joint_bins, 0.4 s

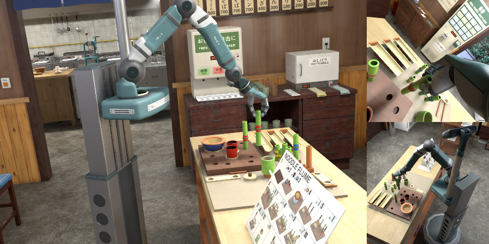R joints -35 40 113 -10 0, 509 330 257, 1 0 -100, 82 57 1, 16, tips 16 31 124, 24 62 125, 7 61 126. Torso joints 861. Base. Camera 880 -1406 736, -38 88 -27, 92 37 -8

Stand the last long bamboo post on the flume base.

120 140 142 103 128 2 128 126 129 128 129 128 128 128 128 128 128 128 128
